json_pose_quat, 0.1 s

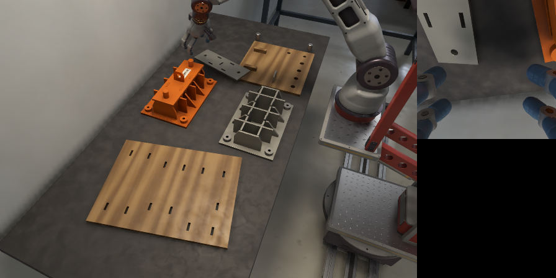R 981 3 133, 26 -30 -92, 39 90 -19, 77, tips 19 -46 147, 18 47 147, -18 46 147, -18 -46 147. Base. Camera 462 1040 840, 27 -60 -75, -91 -41 0
{"arm": {"position": [0.981, 0.003, 0.133], "rotation": [0.160, 0.180, 0.962, -0.128], "gripper": 0.077, "thumb": [0.019, -0.046, 0.147], "index": [0.018, 0.047, 0.147], "middle": [-0.018, 0.046, 0.147], "ring": [-0.018, -0.046, 0.147]}, "base": [0.000, 0.000, 0.000]}

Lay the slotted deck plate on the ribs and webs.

{"arm": {"position": [0.975, 0.000, 0.132], "rotation": [0.149, 0.180, 0.965, -0.120], "gripper": 0.080, "thumb": [0.019, -0.049, 0.147], "index": [0.018, 0.049, 0.147], "middle": [-0.018, 0.049, 0.147], "ring": [-0.018, -0.049, 0.147]}}
